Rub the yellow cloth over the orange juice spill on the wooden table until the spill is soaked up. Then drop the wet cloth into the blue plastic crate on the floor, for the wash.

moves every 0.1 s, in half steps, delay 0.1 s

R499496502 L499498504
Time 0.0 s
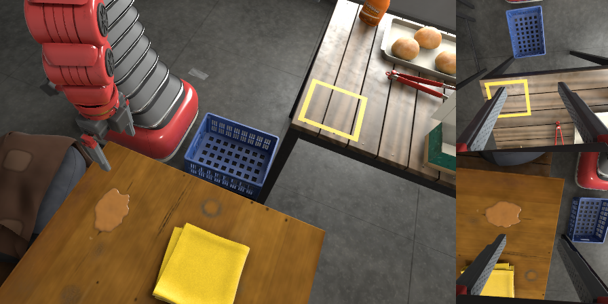C559 R452641332500600500538500592080e450540370 L565614440500600500539500592080e535532478

R499496502 L497498503
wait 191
R500496500
R503494497498504500500
R510490489498508500500
R516484482498510499500
R520482473498514499500
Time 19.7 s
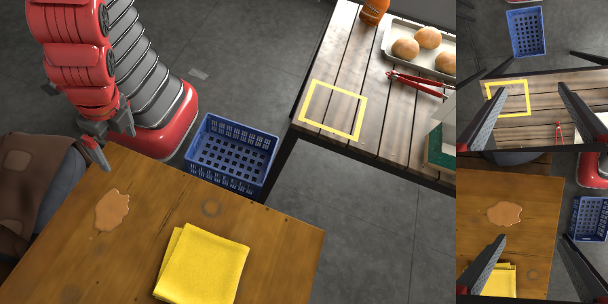C559 R453641331500600500541500591080e450540370 L565614440500600500539500592080e535532478

R525480465496516499500e528510489
R533480457493520498500e535522493
R540478451491522496500e539536501
R549474447488524495500e537538499 Le502504500
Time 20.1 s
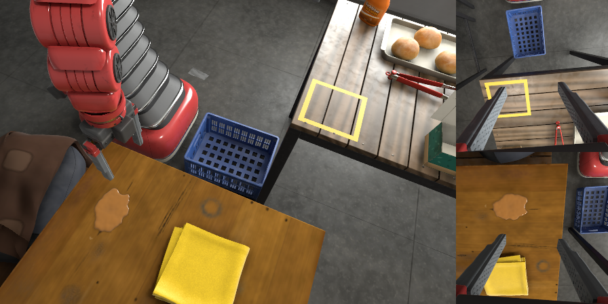C559 R457638324501600498550502587080e455541368 L565614440500600500539500592080e535532478

R550472445486526493500e530528497
R553470440481528490500
R556470441481530488500
R556466441478530485500
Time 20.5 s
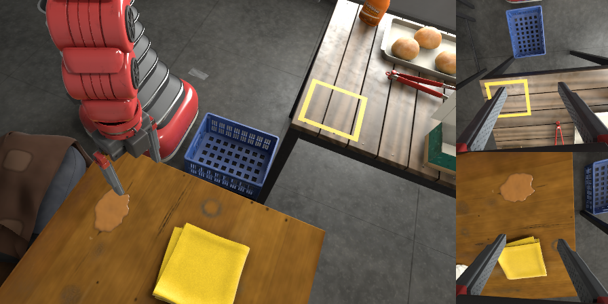C559 R465634315503600491562505578080e460546367 L566614440500600500539500592080e535532478

R556468443475530483500
R556470443473528482500
R556474443473526480500
R555474446474524477500
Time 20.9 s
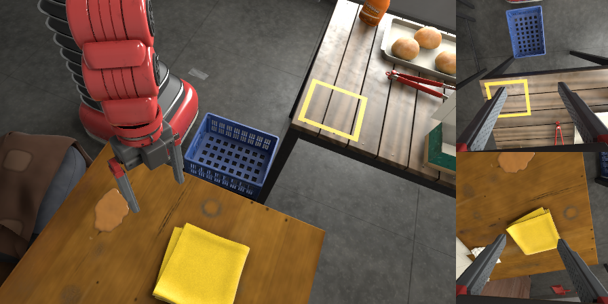C559 R478628302510596474578509562080e464546367 L566614440500600500539500592080e535532478

R549474449474524477500
R545472456476522477500
R541476463478518478500
R536476469481514482500
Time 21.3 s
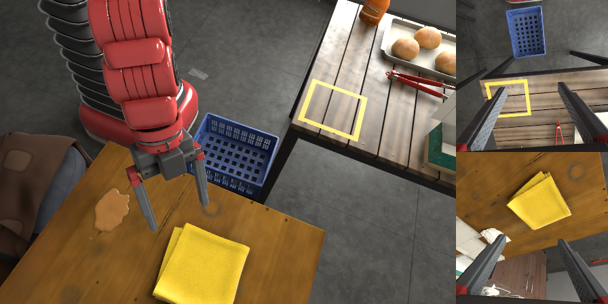C559 R488624292518589458587506548080e466547368 L565614440500600500539500592080e535532478

R531480474484510485500
R521484483487506489500
R512488489490504492500
hold
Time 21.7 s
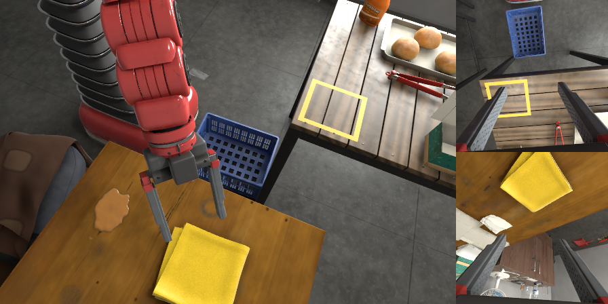C559 R494621286523582448591501541080e468547369 L566614440500600500539500592080e535532478

hold
hold
hold
hold
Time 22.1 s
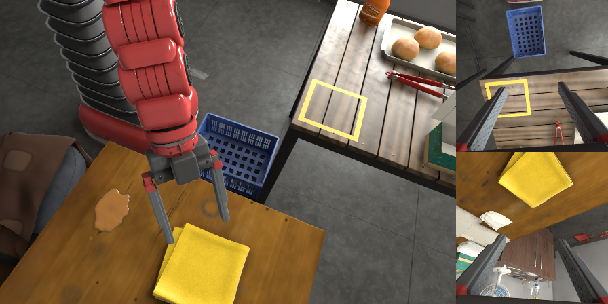C559 R495620286524581446591500541080e468547369 L565614440500600500539500592080e535532478

R497494503
R497492505
hold
R497494505
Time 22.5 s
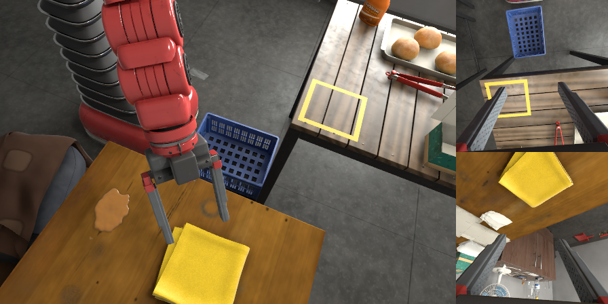C559 R495620286524581446591500541080e468546369 L565614440500600500539500592080e535532478

hold
hold
hold
hold
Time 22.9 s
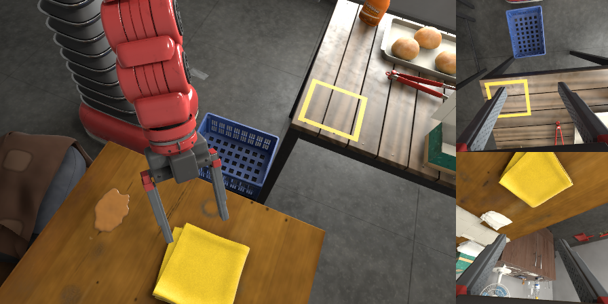C559 R494620286524581446591500541080e468546369 L565614440500600500539500592080e535532478

hold
hold
hold
hold
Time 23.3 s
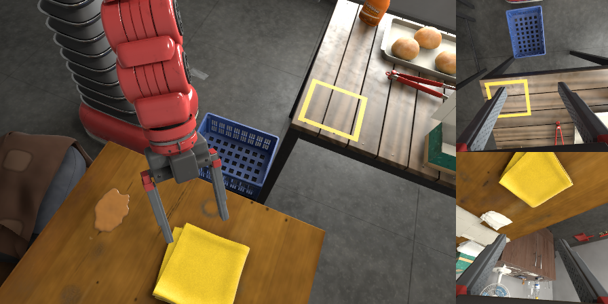C559 R494620286524581446591500541080e468546369 L565614440500600500539500592080e535532478

hold
hold
R499502502 L499504504
R499514502e501522498 L499514504e503520497
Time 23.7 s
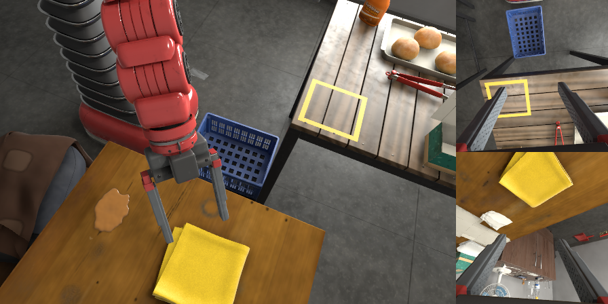C559 R494620286524581446591500541080e468546369 L565614440500600500539500592080e535532478

R499528502e501536498 L499528502e501536498
R499540502e501550498 L499542502e501550498
R499550502e501558498 L499552502e501558498
R499560502e501566498 L499562502e501562498
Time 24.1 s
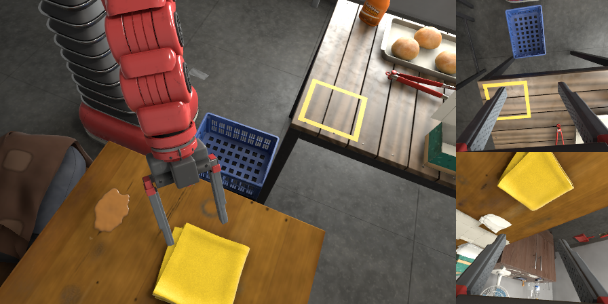C559 R494625286524581446591500541080e468551369 L566620440500600500539500592080e535537478

R497558503e501566498 L499560502e501562498
R499554502e501564498 L499556502e501562498
R499546502e502558500 L499548502e502558500
R499548502e502558500 L499550502e501558498
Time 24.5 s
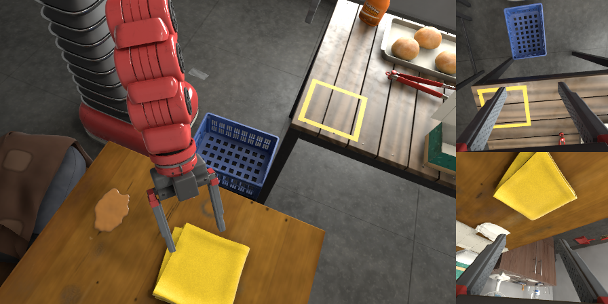C559 R494637286524581446591500541080e468562369 L565631440500600500539500592080e535548478

R499546502e502558500 L499548502e501556498
R499550502e502560500 L499550502e501558498
R499548502e502558500 L499550502e502556500
R499550502e502560500 L499552504e501558498
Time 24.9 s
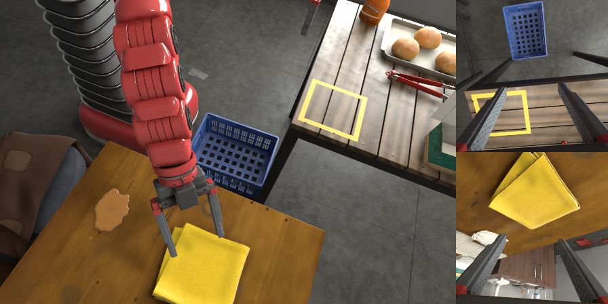C559 R494645286524581446591500541080e468572369 L565640440500600500539500592080e535558478

R499548502e502558500 L499550502e501558498
R499548502e502558500 L499550502e501558498
R499544502e502554500 L499544502e502554500
R499536502e502548501 L499536502e502548500
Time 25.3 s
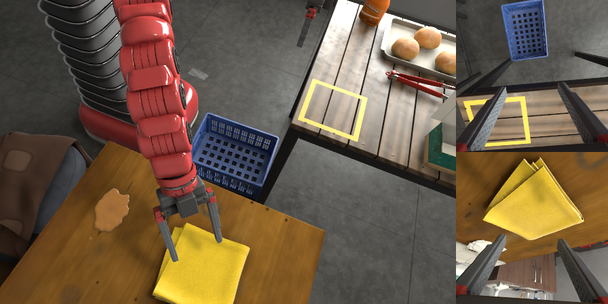C559 R494657286524581446591500541080e468582369 L566651440500600500539500592080e535568478

R499522504e502536501 L499522502e502534500
hold
hold
hold
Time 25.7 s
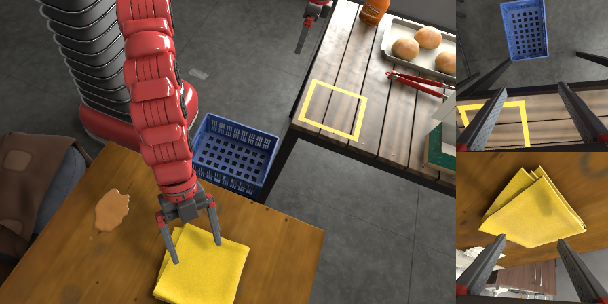C559 R494662286524581446591500541080e468588369 L566656440500600500539500592080e535574478

R499498502
hold
hold
hold
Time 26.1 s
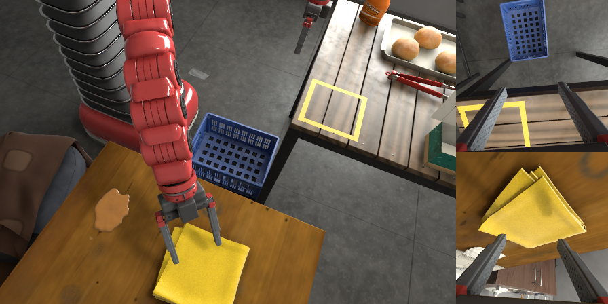C559 R494662286524581446591500541080e468588369 L566657440500600500539500592080e535574478

hold
hold
hold
hold
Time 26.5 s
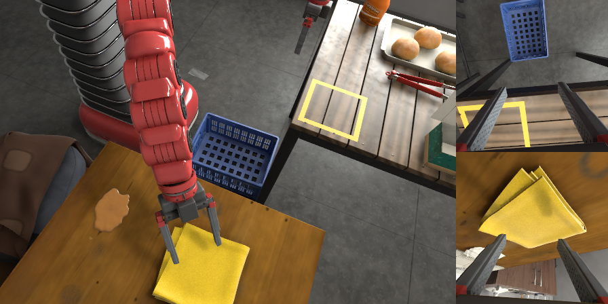C559 R494662286524581446591500541080e468588369 L566657440500600500539500592080e535574478

hold
hold
hold
hold
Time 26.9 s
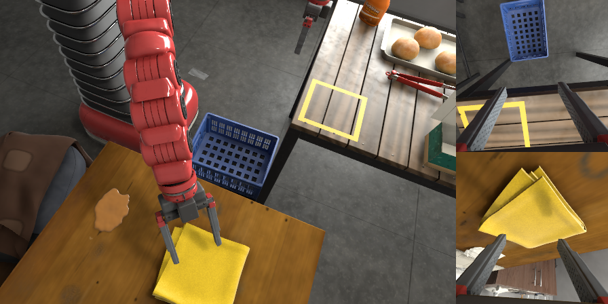C559 R494662286524581446591500541080e468588369 L566657440500600500539500592080e535574478

hold
hold
hold
hold
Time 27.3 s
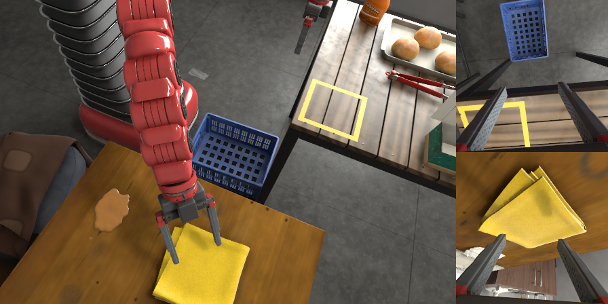C559 R494662286524581446591500541080e468588369 L566657440500600500539500592080e535574478

hold
hold
hold
hold
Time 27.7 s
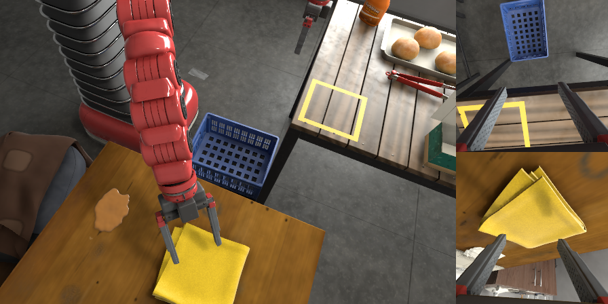C559 R494662286524581446591500541080e468588369 L566657440500600500539500592080e535574478

hold
hold
hold
hold
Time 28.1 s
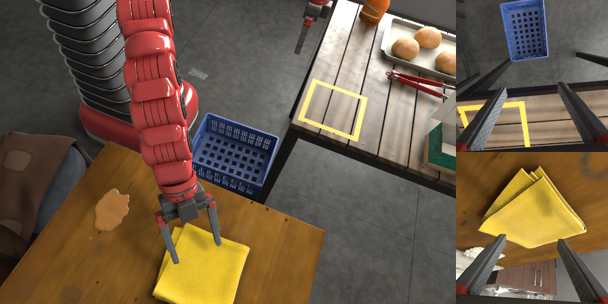C559 R494662286524581446591500541080e468588369 L566657440500600500539500592080e535574478

hold
hold
hold
hold
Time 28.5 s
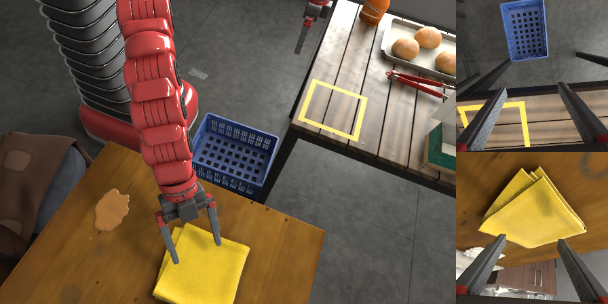C559 R494662286524581446591500541080e468588369 L566657440500600500539500592080e535574478

hold
hold
hold
hold
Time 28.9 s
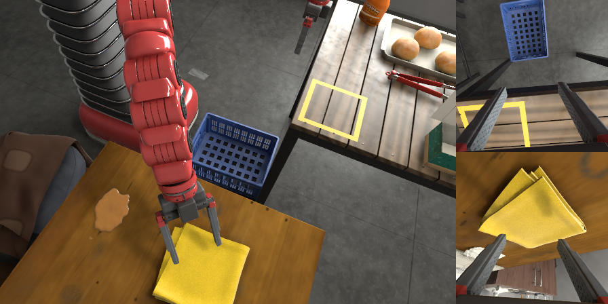C559 R494662286524581446591500541080e468588369 L566657440500600500539500592080e535574478

hold
hold
hold
hold
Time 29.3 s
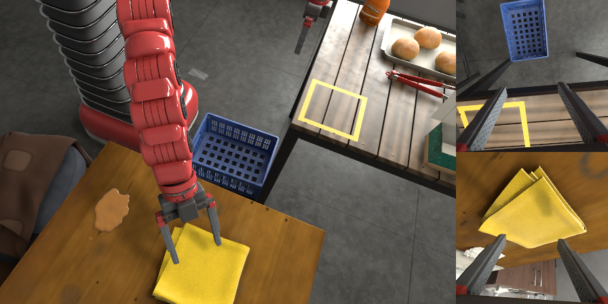C559 R494662286524581446591500541080e468588369 L566657440500600500539500592080e535574478

hold
hold
hold
hold
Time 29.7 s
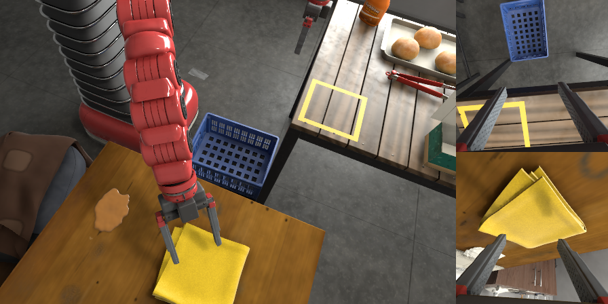C559 R494662286524581446591500541080e468588369 L566657440500600500539500592080e535574478

hold
hold
hold
hold
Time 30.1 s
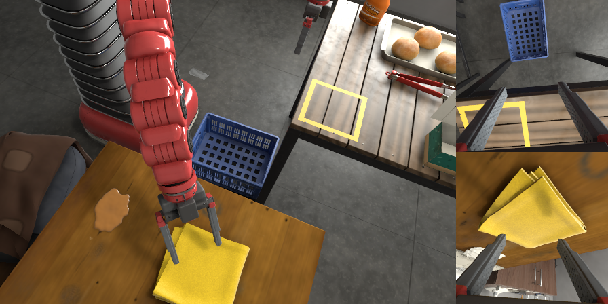C559 R494662286524581446591500541080e468588369 L566657440500600500539500592080e535574478

hold
hold
hold
hold
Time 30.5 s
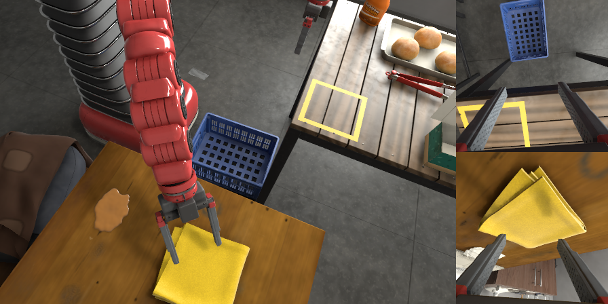C559 R494662286524581446591500541080e468588369 L566657440500600500539500592080e535574478

hold
hold
hold
hold
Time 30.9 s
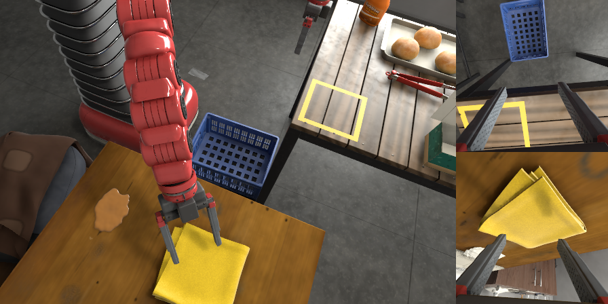C559 R494662286524581446591500541080e468588369 L566657440500600500539500592080e535574478

hold
hold
R499504502
R499514502
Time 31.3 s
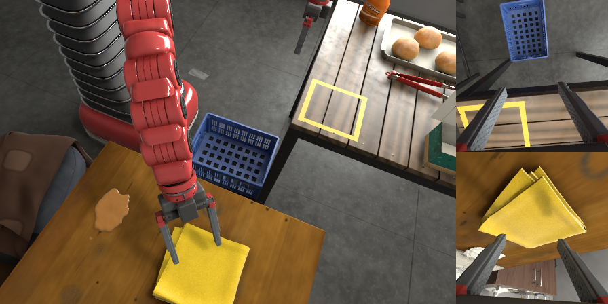C559 R494662286524581446591500541080e468588369 L566657440500600500539500592080e535574478

R500524500
R500530500
R502532500
R498534500
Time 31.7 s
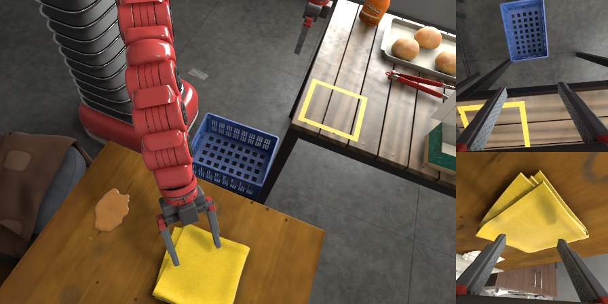C559 R494666286523581446591501540080e468592368 L566657440500600500539500592080e535574478

R499530502
R499522504500500498500
R499516504
R499512504
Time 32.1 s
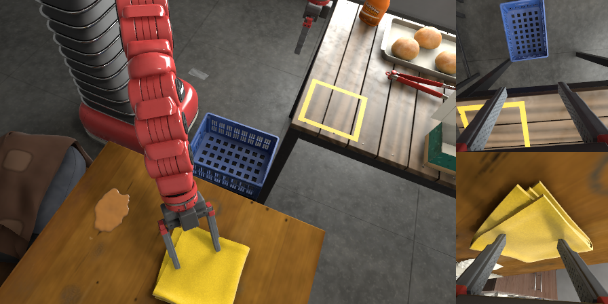C559 R495673285524581446591500540080e467597368 L566657440500600500539500592080e535574478

R499510502
R499508502
hold
hold
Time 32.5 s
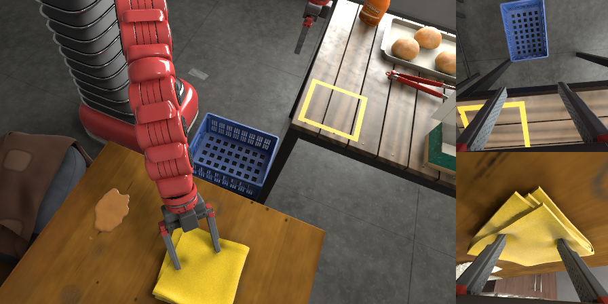C559 R495675285524581446591500540080e467600367 L565657440500600500539500592080e535574478

hold
hold
hold
hold
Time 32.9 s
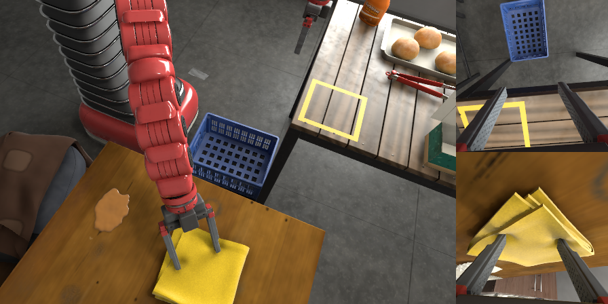C559 R495675285524580446591500540080e467600367 L565657440500600500539500592080e535574478

hold
hold
hold
L499498502
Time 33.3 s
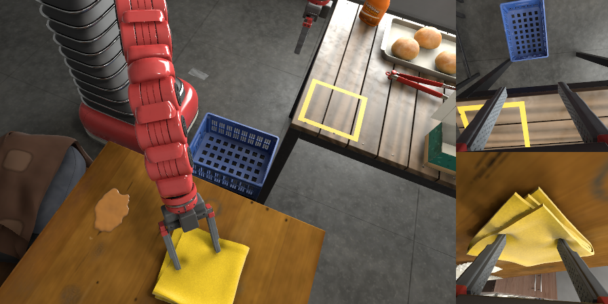C559 R495675285524580446591500540080e467600368 L565657440500600500539500592080e535574478

hold
hold
hold
hold
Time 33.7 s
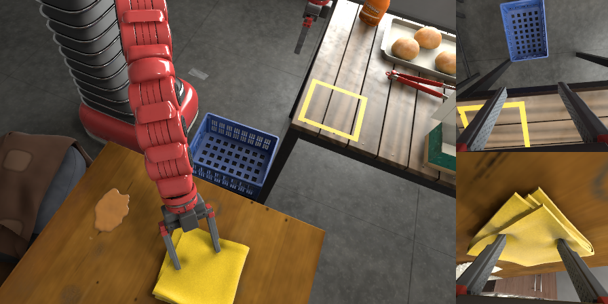C559 R495675285524580446591500540080e467600367 L565657440500600500539500592080e535574478

hold
hold
R499502502500500500494
hold
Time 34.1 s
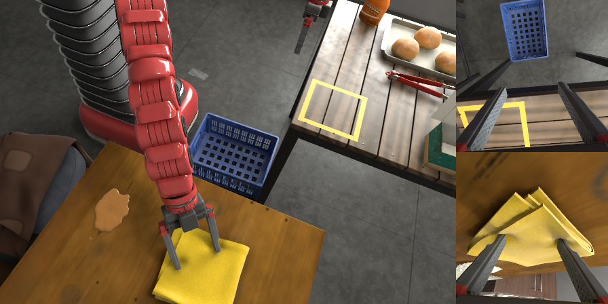C559 R495675285524580446591500540080e467600367 L565657440500600500539500592080e535574478

hold
hold
R499500502502500501495
hold
